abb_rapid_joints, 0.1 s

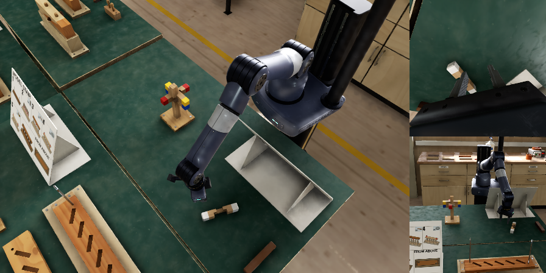R joints -16 69 56 3 66 -139, 579 163 864, -20 -1 -98, -44 -89 10, 48. Torso joints 589. Base. Camera 811 547 1902, -30 -47 -83, -84 54 0
MoveAbsJ [-16.2,69.0,56.3,3.1,66.1,-138.9], vmax, fine, tool0;
g_MoveTo 48.2;
Set_torso [588.7];
Set_base [0.0,0.0,0.0];

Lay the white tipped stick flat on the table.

MoveAbsJ [-17.5,75.0,46.4,7.6,72.4,-144.5], vmax, fine, tool0;
Set_base [0.0,0.1,0.0];
